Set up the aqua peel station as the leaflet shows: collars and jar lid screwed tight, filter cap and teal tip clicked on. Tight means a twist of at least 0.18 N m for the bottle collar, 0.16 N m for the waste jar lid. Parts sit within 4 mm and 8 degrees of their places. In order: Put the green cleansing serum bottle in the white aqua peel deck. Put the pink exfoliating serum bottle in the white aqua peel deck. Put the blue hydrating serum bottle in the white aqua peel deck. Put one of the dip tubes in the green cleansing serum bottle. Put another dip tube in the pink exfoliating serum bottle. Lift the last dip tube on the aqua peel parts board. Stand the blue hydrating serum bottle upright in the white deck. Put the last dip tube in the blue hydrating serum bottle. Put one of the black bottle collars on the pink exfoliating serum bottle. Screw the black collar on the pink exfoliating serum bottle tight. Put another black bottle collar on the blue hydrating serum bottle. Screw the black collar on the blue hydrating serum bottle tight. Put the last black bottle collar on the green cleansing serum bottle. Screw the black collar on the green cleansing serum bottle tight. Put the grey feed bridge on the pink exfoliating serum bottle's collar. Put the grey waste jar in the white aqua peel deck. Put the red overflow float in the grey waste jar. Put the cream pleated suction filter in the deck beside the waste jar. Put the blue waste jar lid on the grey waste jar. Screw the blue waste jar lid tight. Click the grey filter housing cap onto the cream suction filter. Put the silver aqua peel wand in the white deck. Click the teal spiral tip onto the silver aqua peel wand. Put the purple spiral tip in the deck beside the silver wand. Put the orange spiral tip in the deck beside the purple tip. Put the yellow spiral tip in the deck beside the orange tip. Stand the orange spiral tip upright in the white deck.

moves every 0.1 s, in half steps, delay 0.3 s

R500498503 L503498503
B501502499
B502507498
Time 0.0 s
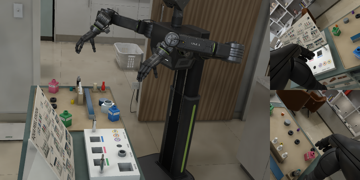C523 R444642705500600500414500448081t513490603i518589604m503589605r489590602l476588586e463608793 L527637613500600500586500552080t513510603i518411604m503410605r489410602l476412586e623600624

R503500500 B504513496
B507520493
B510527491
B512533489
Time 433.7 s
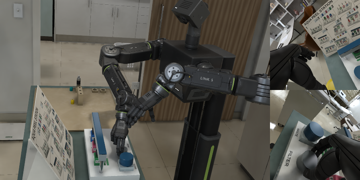C523 R504690544500600500486500401040t513511604i520566606m505563606r492535549l482534544e480622634 L518637506500600500591500541080t513510603i518411604m503410605r489410602l476412586e614597505

R457456604i500501500r500500504
R452468621501504499500
R449474627t500503500i500497500m500497500r500500502l500501502
R448480626503504500500t500505500i500495500m500495500l500501502
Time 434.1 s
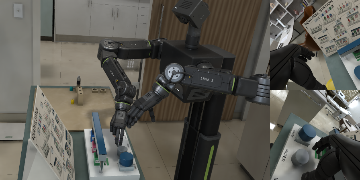C523 R501681552499600499485499401057t513504605i520574605m505573606r492533553l482532547e475615646 L518638505500600500591500541080t513510603i518411604m503410605r489410602l476412586e614597505

R443482624r500500501e490476632
R445484626503504500500i500499500m500499500e502476629
R448488628t500502500i500499500m500499500r500501499l500500499e512480633
R449492630501504499500m500499500r500501500l500500501e522488639
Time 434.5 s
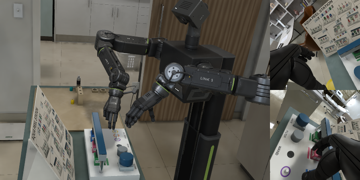C523 R491676574499600499483499401050t513508605i520570605m505570606r492533555l482533549e471611668 L518637506500600500591500541080t513510603i518411604m503410605r489410602l476412586e614597505

R447496633t500502500i500498500m500498500r500500499l500500499e533494641
R447496633501504499500t499500500i500499500m500500499r500500501l500500501e544500635
R448496631e554502628
R449496627m500501500
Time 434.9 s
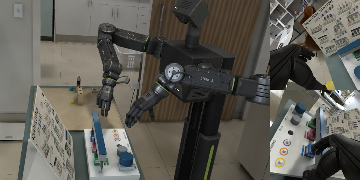C523 R482674595499600499481499402046t513510605i520569605m505569606r492534555l482533550e475609693 L518637506500600500591500541080t513510603i518411604m503410605r489410602l476412586e614597505

R449496624501504499500
R448494623
R448492626501504501500
R449492627
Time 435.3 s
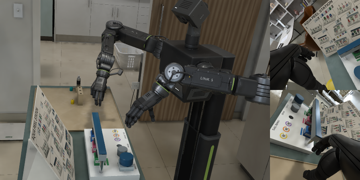C523 R472674618500600499479499402046t512510605i520568605m505569605r492534556l482533550e485610715 L518637506500600500591500541080t513510603i518411604m503410605r489410602l476412586e614597505

R451494628503504500500
R448496628501504499500
R445496628
R446496630
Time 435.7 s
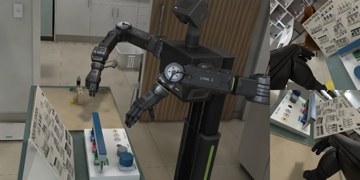C523 R463672639499600499477499403046t512510605i520568605m505569605r492534556l482533550e499615731 L518637506500600500591500541080t513510603i518411604m503410605r489410602l476412586e614597505

R448496631503504500500
R451496634
R454498634503504500500
R454498631500504500500
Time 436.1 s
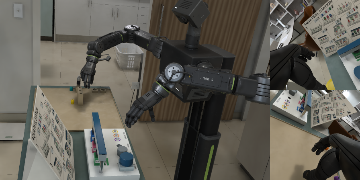C523 R454671661500600499476499403046t512510605i520568605m505569605r492534556l482533550e510619738 L518637506500600500591500541080t513510603i518411604m503410605r489410602l476412586e614597505

R453500628e514510505
R449504624500504500500
R446510621503504500500
R450516614
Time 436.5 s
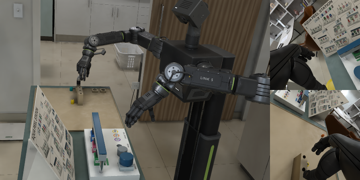C523 R445671684500600499473499404046t512510605i520568605m505569605r492534556l482533550e515621741 L518637506500600500591500541080t513510603i518411604m503410605r489410602l476412586e614597505

R459518601
R472522572501502501500
R483526542
R492520520
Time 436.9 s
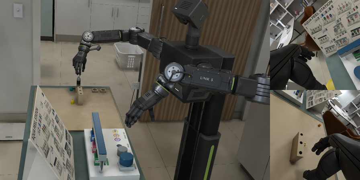C523 R436673704501600499472499404046t512510605i520568605m505569605r492534556l482533550e512621739 L518637506500600500591500541080t513510603i518411604m503410605r489410602l476412586e614597505

hold
hold
hold
hold
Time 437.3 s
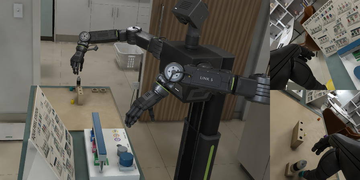C523 R433677712500600499471499404046t512510605i520568605m505569605r492534556l482533550e509621738 L518637506500600500591500541080t513510603i518411604m503410605r489410602l476412586e614597505

hold
R503498497
hold
R503498497
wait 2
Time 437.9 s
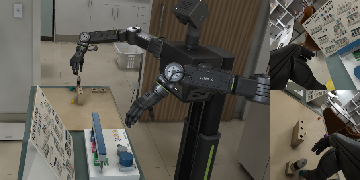C523 R433677712500600500471500404046t512510605i520568605m505569605r492534556l482533550e509621738 L518637506500600500591500541080t513510603i518411604m503410605r489410602l476412586e614597505

R507512498
R510526495
R508546497
R506558500
R503556500
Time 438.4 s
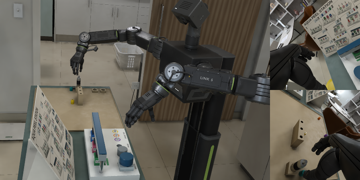C523 R433678711500600500471500404046t512510605i520568605m505569605r492534556l482533550e510621738 L518637506500600500591500541080t513510603i518411604m503410605r489410602l476412586e614597505

R500544500501502501500
R500526500
hold
R503500500500500500500
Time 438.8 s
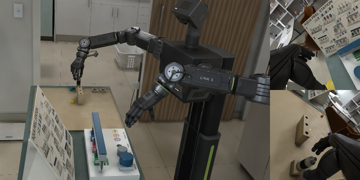C523 R434688711500600500471500404046t512510605i520568605m505569605r492534556l482533550e508622737 L518637506500600500591500541080t513510603i518411604m503410605r489410602l476412586e614597505

R503498500t500503500i500497500m500497500
Rt500508500i500492500m500492500
Rt500512500i500488500m500488500
Rt500511500i500488500m500488500
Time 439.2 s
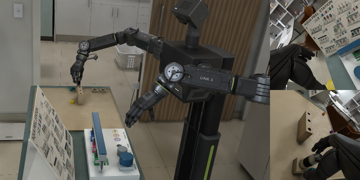C523 R434690711500600500471500404045t512510605i520568605m505568605r492534556l482533550e507622737 L518637506500600500591500541080t513510603i518411604m503410605r489410602l476412586e614597505

Rt500511500i500489500m500489500
Rt500504500i500494500m500494500
Rt500500499i499498500m500499500
Rt501505498i499497499m500499499r500500499l500500499
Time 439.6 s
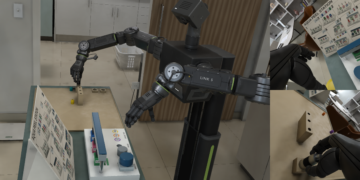C523 R434690711500600500471500404018t512523605i520554606m505554606r492534556l482533550e507622737 L518637506500600500591500541080t513510603i518411604m503410605r489410602l476412586e614597505

Rt502510497i499495498m500497498r500500497l500500498
Rt502511497m500496498l501500498
R503496500t501511497i499493498m500495498r500500498l501500498
R503486500r500500498l501500498
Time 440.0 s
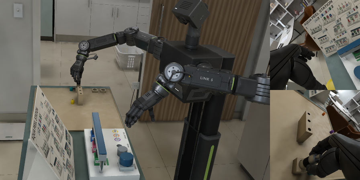C523 R434690711500600500471500404016t512524604i520553606m505552605r492534555l482533549e507622737 L518637506500600500591500541080t513510603i518411604m503410605r489410602l476412586e614597505

R501476501r500500498
R504462501t501507498i499495498m500498499r500500498l500500498
R507454501r500500498l500500498
R507452501t501508498i499494498r500500498
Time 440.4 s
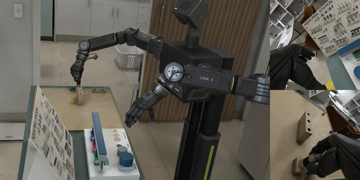C523 R433688711500600500470500404015t512524604i520553606m506551605r492534552l483533547e508622737 L518637506500600500591500541080t513510603i518411604m503410605r489410602l476412586e614597505

R506458503t502510498m499497499r500500498l500501498
R503472500t502511497i499493498m499496499
Rr499501498
Rl500501499
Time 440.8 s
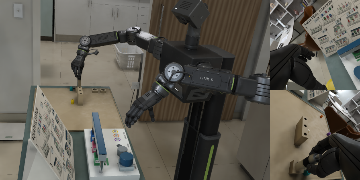C523 R434681712500600500470500404015t512524604i520553605m505551605r492534549l482533545e510621739 L518637506500600500591500541080t513510603i518411604m503410605r489410602l476412586e614597505

hold
hold
R515494484500496500500
R527490465500492500500t501510498i498492498r500501499
R545490438500488500500
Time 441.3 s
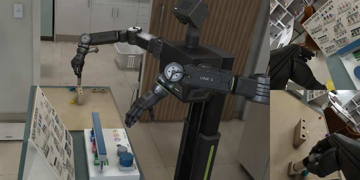C523 R434679712500600500471500404014t512525604i521553605m505551605r491535547l482535543e510621739 L518637506500600500591500541080t513510603i518411604m503410605r489410602l476412586e614597505

R557490417500484500500
R566492398500482500500
R571492386500480500500
R573492382499480499500
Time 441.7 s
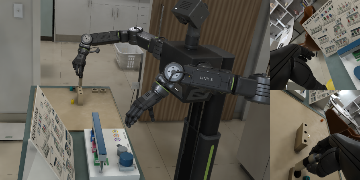C523 R439678705500600501475501403014t512524604i520553606m505551605r491535547l482535543e514621741 L518637506500600500591500541080t513510603i518411604m503410605r489410602l476412586e614597505

R570492382499480499500
R567490382499480499500
R563488381497482500500
R560488381497482500500
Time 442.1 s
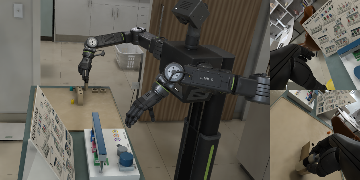C523 R451677685500600501487501401014t512524604i520553606m505550605r491536547l482535543e516621741 L518637506500600500591500541080t513510603i518411604m503410605r489410602l476412586e614597505

R557490384499484499500
R556492383499484499500
R557496381499486499500e436486458 Le500500500
R561496380497486500500e431480448
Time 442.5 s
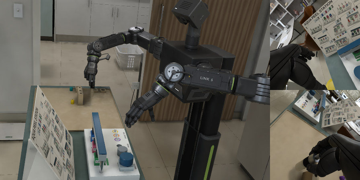C523 R461676664500600501498501400014t512524604i520553606m505550605r491536547l482535543e510620738 L518637506500600500591500541080t513510603i518411604m503410605r489410602l476412586e614597505

R564494380499488501500
R564494377499488501500m501498499r500501500
R562492375499490499500
R558492374499490499500
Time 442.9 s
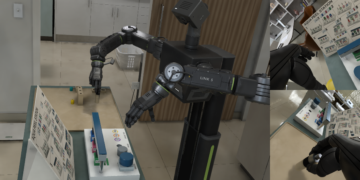C523 R470675643500600501506501400014t512524604i520553606m505550605r491536547l482535543e498618730 L518637506500600500591500541080t513510603i518411604m503410605r489410602l476412586e614597505

R554492373499490499500e421476387
R551494370497492500500e428476374
R549496372497492500500e437480367
R551500373497494500500e448486361
